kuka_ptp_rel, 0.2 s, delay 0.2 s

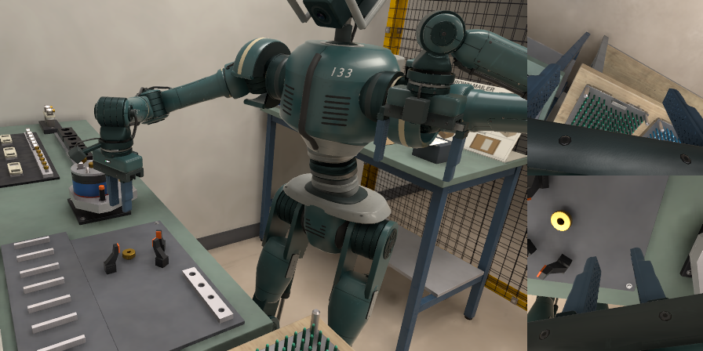R joints 57 48 -55 101 -110 103 37, 465 -261 98, 0 -1 -100, 11 -99 1, 33. L joints 131 80 -94 137 -58 108 -118, 253 291 302, 0 0 -100, 0 100 0, 110. Torso joints 473. Base. Camera 934 519 536, -72 -58 -38, -64 76 6

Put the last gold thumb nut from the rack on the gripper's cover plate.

R: PTP_REL {A1 -0.15, A2 -4.29, A3 -2.56, A4 -4.17, A5 -2.03, A6 -2.88, A7 -5.57}
L: PTP_REL {A1 0.03, A2 -0.05, A3 0.02, A4 0.03, A5 0.05, A6 -0.01, A7 0.09}
